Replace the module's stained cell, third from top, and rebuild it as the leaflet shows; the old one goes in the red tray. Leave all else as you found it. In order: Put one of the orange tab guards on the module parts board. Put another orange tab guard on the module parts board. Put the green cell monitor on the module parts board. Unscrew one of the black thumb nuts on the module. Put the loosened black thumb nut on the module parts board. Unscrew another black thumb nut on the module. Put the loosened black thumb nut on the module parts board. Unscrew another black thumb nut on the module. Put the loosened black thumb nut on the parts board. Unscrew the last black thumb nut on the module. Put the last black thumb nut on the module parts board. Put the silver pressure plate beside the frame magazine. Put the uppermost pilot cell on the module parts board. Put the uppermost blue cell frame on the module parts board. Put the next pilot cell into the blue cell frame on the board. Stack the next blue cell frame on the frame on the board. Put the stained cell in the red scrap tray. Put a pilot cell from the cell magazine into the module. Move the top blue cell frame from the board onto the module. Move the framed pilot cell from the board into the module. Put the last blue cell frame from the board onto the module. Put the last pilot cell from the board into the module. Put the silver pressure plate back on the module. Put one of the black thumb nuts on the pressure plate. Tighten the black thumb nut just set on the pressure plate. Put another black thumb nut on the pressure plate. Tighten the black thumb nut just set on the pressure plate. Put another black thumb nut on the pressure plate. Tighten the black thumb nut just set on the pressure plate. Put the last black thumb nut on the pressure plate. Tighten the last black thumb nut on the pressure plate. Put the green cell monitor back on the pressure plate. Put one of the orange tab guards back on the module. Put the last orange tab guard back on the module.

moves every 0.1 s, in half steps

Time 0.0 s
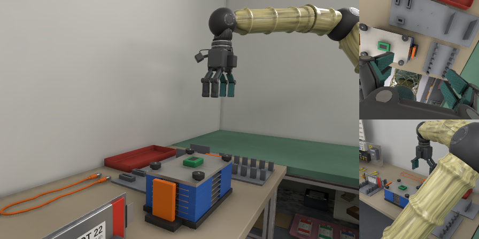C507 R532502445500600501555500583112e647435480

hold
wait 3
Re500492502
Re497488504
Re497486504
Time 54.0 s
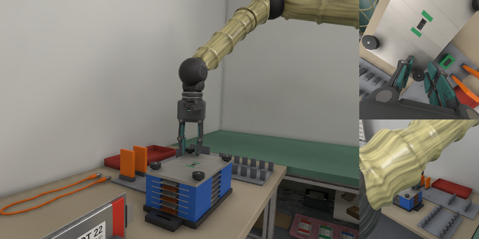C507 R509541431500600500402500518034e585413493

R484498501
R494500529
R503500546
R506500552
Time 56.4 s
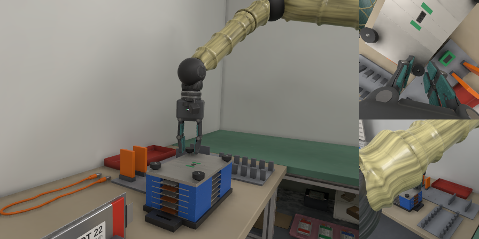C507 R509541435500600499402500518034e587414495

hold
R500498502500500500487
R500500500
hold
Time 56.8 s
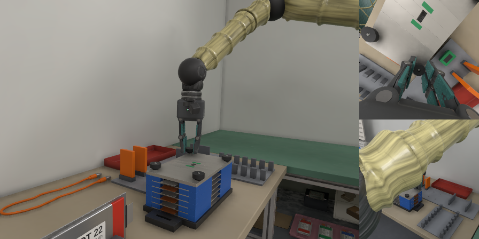C507 R509541436500600499402500518025e587414495

hold
R500500498500494500500
R500500498500456500495
R500500498500416500500e505522515
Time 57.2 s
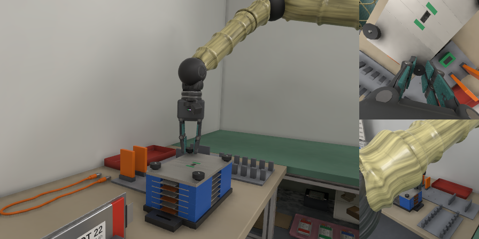C507 R509541436500600500401500512024e587414496

R500500498500400500500
R498500498498400502500e507524518
R498498498498432502500
R501494496500472500500
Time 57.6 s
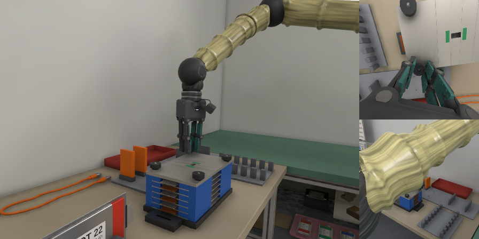C507 R509541436500600500417500444024e589419499

hold
R500498498
hold
hold
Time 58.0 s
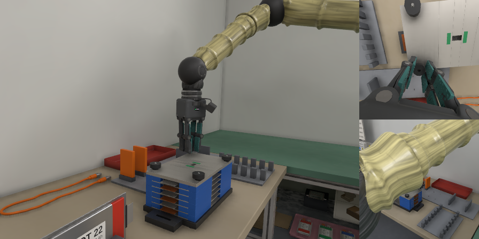C507 R509540436500600500421500439024e589418499

R500488498
R500478500500502500500
R495468505500506500500e511490508
R491462514500514500500
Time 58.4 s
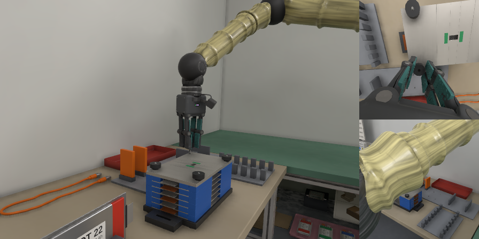C507 R508536436500600500419500441024e590417500

R479468534500530500500
R467480550500546500500
R461498561500556500500e503504505
R458516567500560500500e497518504
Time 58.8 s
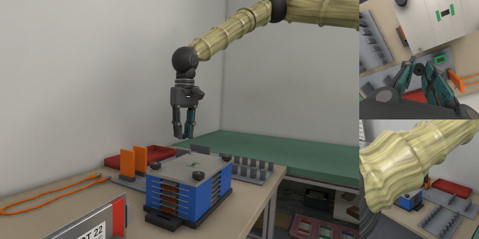C507 R502532446500600499405500469024e592415501

R458538567502562500500e490530500
R458556565502560500500
R461568561502558500500
R464572558502554500500
